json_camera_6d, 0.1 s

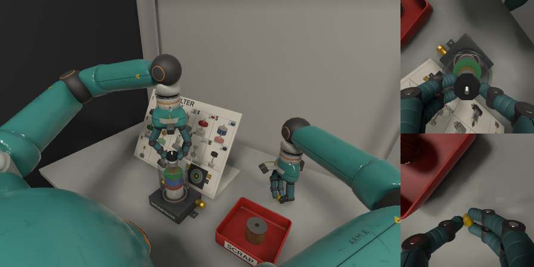R 251 197 691, 0 87 50, -14 -49 86, 5, tips 0 -13 145, 12 9 147, -12 8 147. L -81 56 630, -1 87 49, -99 5 -10, 27, tips 0 23 145, 12 -22 147, -12 -21 147. Base. Camera 563, 0 -87 -50
{"right": {"position": [0.251, 0.197, 0.691], "rotation": [-0.990, 0.072, -0.124, -0.143, -0.494, 0.858], "gripper": 0.005, "thumb": [0.000, -0.013, 0.145], "index": [0.012, 0.009, 0.147], "middle": [-0.012, 0.008, 0.147]}, "left": {"position": [-0.081, 0.056, 0.630], "rotation": [0.106, 0.490, -0.865, -0.994, 0.046, -0.096], "gripper": 0.027, "thumb": [0.000, 0.023, 0.145], "index": [0.012, -0.022, 0.147], "middle": [-0.012, -0.021, 0.147]}, "base": [0.000, 0.000, 0.000]}

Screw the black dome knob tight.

{"right": {"position": [0.247, 0.192, 0.688], "rotation": [-0.987, 0.080, -0.139, -0.160, -0.493, 0.855], "gripper": 0.000, "thumb": [0.000, -0.008, 0.143], "index": [0.012, 0.004, 0.145], "middle": [-0.012, 0.005, 0.145]}, "left": {"position": [-0.080, 0.055, 0.630], "rotation": [0.124, 0.489, -0.863, -0.992, 0.055, -0.111], "gripper": 0.013, "thumb": [0.000, 0.017, 0.143], "index": [0.012, -0.018, 0.146], "middle": [-0.012, -0.017, 0.146]}, "base": [0.000, 0.000, 0.000]}
